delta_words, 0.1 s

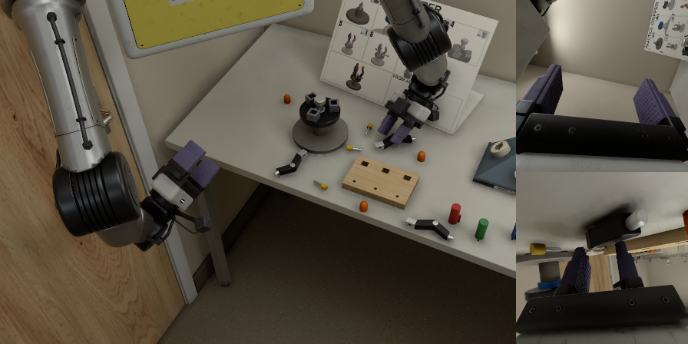R 250 1065 1084, -57 71 -41, 58 -1 -82, 35. L -180 810 787, 69 -37 62, 11 90 42, 94. Base. Camera 1100, -6 73 68, 100 9 0

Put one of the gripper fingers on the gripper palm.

R left 3 down 7 near 2 tipaway 0 close 9 L right 0 B500500500
